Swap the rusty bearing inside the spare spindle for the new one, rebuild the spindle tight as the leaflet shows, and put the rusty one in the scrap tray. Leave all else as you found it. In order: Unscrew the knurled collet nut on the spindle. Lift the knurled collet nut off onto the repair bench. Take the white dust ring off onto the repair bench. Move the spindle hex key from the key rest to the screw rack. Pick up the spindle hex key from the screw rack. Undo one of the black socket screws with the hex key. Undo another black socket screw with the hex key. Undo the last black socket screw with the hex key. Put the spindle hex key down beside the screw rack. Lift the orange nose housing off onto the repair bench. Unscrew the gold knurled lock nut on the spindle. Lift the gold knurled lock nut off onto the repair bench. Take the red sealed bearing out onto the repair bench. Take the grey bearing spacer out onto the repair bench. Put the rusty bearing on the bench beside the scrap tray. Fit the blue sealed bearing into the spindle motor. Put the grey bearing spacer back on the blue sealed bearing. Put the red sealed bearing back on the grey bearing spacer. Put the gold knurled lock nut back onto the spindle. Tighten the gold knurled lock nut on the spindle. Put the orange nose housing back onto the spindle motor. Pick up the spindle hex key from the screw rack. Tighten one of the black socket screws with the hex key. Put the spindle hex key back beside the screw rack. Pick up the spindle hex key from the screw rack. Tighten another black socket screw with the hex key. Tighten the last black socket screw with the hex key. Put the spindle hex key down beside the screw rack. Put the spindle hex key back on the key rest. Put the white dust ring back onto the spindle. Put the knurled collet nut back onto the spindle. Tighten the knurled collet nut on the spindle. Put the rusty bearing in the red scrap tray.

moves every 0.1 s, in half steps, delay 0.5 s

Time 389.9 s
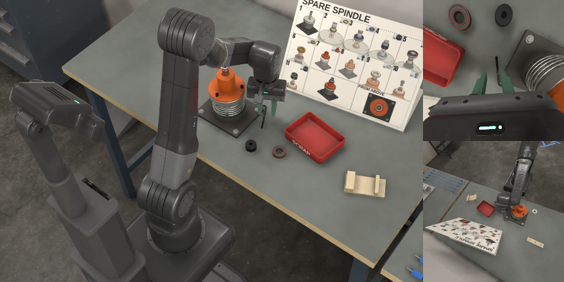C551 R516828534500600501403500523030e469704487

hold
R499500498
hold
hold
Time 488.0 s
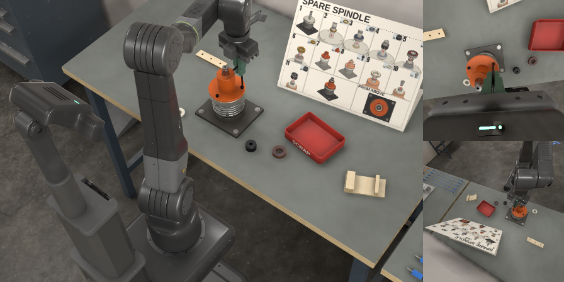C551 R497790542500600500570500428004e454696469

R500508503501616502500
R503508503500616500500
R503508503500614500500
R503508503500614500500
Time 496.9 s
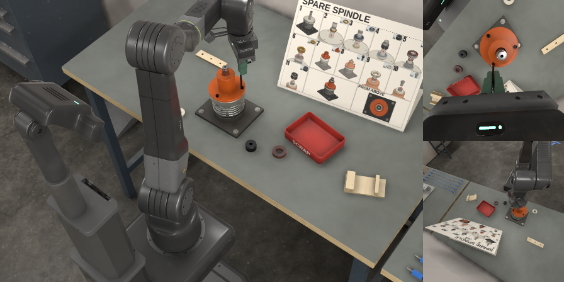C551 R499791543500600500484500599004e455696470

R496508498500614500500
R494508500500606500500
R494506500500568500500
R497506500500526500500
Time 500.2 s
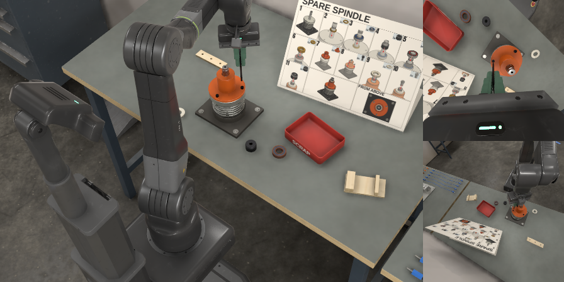C551 R498784544500600500400500499004e454696468

hold
R499498498
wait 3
R500524497502500499500
R500546497
R500542497
R499522498
R499508498500508500500
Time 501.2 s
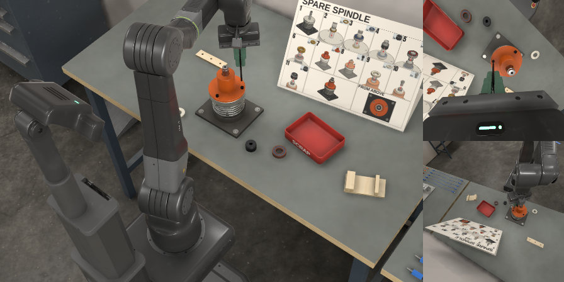C551 R498784544500600500400500498004e454696468

R500508497500520500500
R502508499501542502500
R503508497501560502500
R503508497498568501500
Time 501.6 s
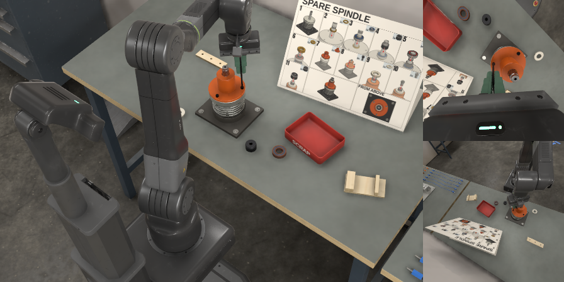C551 R498791544500600500400500498004e454696470

R500508497498566501500
R500508497500544500500
hold
hold
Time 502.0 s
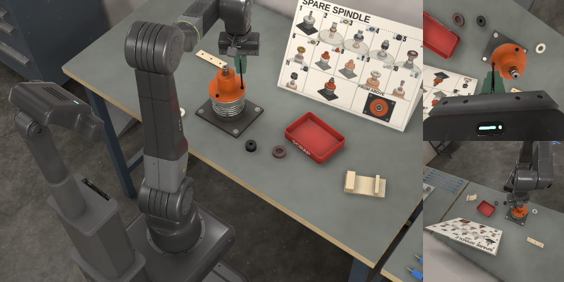C551 R498791543501600501402500520004e454696470

hold
R500508497498530501500
R500508497498562501500
R500508494500574500500
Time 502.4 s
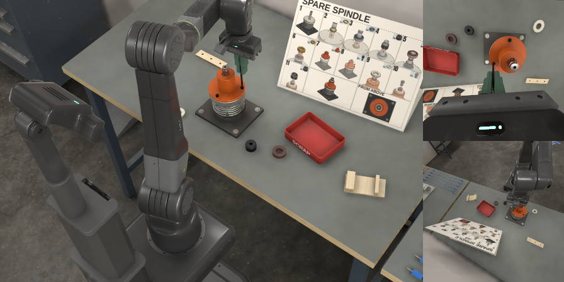C551 R499791543501600501416500555004e454696470

R500508494500570500500
R499508496501544502500
hold
R499508498498504501500
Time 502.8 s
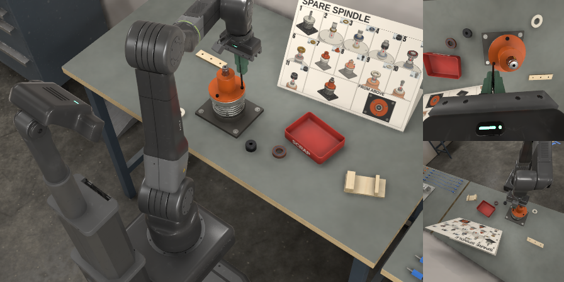C551 R499791543501600500425500567004e454696470

hold
hold
R497508497500530500500
R499508496500560500500
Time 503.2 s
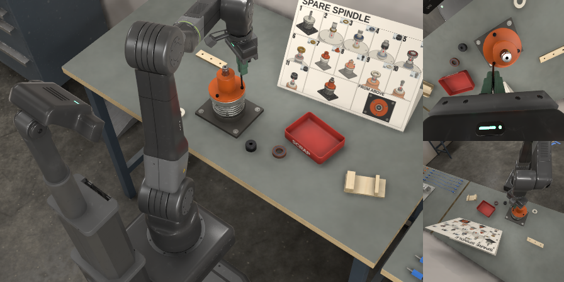C551 R499791543501600501456500590004e454696470

R499508496500574500500
R499508496500570503500
R499508496500544503500
hold
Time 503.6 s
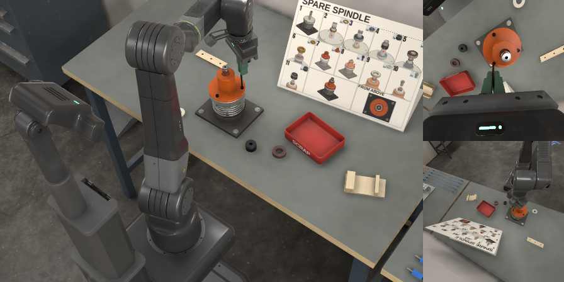C551 R499791543501600500460500592004e455696470

hold
hold
R497508497500532500500
R496508495500562500500
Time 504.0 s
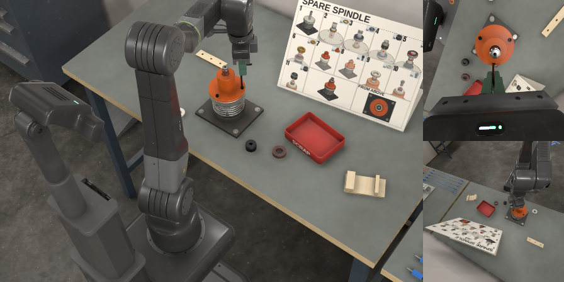C551 R499791542500600500508500600004e454696469

R496508495498574501500
R496508495498570501500
R497506497498544501500
hold
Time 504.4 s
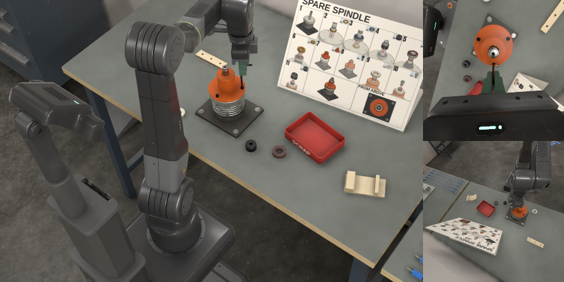C551 R499791542500600500511500599004e454696469

hold
hold
R497500497500532500500
R496500495500562500500
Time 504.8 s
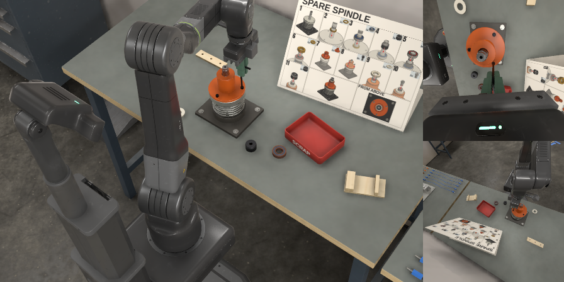C551 R499792542500600500559499581004e454696469

R496502495500572500500
R496502495498568501500
R497502497498544501500
hold
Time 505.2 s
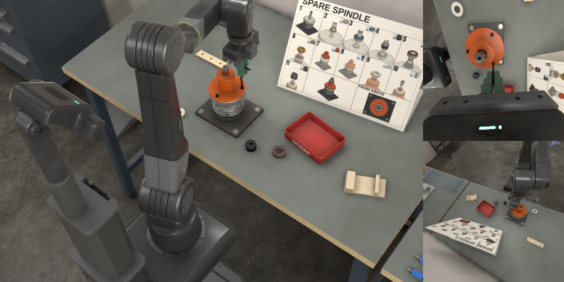C551 R499792542500600500563500578004e454696469

R499502498500504500500
hold
hold
R497502497500526500500
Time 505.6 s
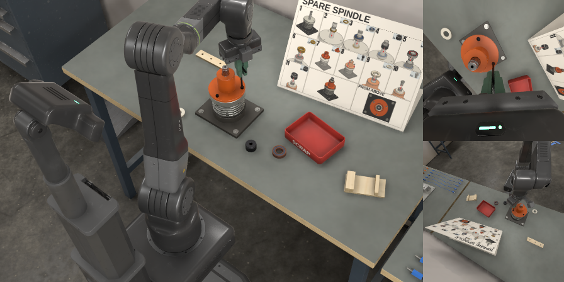C551 R498792541500600500591500542004e454696469

R497502497500552500500
R497502497500564500500
R497502497500562500500
R497502497500540500500
hold
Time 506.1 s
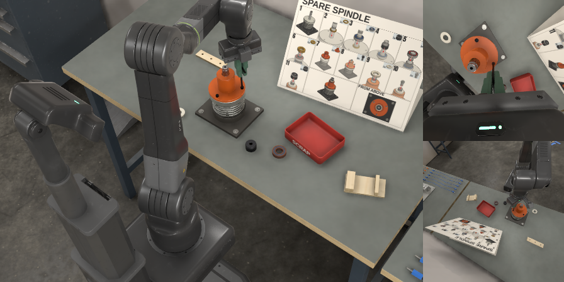C551 R498792541500600500594500535004e454696469

R500502497500506500500
hold
R500500497500500500500
R500500497500488500500
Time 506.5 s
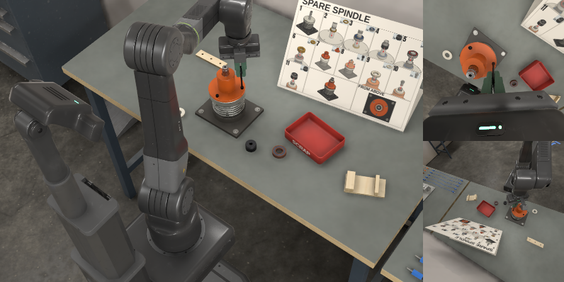C551 R498792541500600500600500496005e454696468

R500500497500476500500
R500492497500480500500
R500486497500488500500
R502488499500480500500
